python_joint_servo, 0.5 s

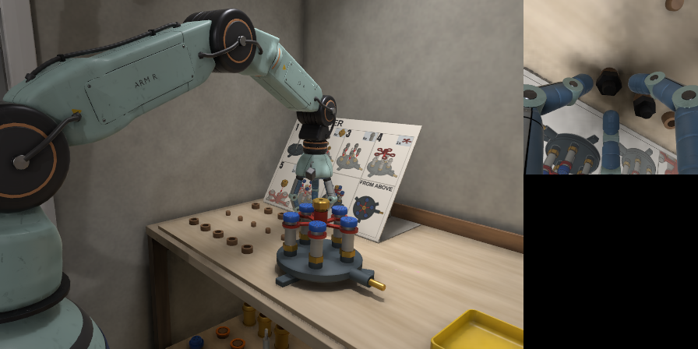R joints -10 53 57 -2 62 -87, 626 109 61, -1 0 -100, -12 99 0, 40, tips 0 -28 147, 24 14 147, -24 14 146. Torso joints 255. Camera -91 -538 379, 63 74 -23, 76 -65 0
arm.servo_j([-0.168, 0.921, 0.996, -0.032, 1.086, -1.512])
arm.gripper.move(0.040)
arm.move_thumb(0.000, -0.028, 0.147)
arm.move_index(0.024, 0.014, 0.147)
arm.move_middle(-0.024, 0.014, 0.146)
torso.move(0.255)

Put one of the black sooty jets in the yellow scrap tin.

arm.servo_j([-0.164, 0.957, 0.993, -0.031, 1.048, -1.516])
arm.gripper.move(0.032)
arm.move_thumb(0.000, -0.025, 0.146)
arm.move_index(0.021, 0.012, 0.146)
arm.move_middle(-0.022, 0.013, 0.146)
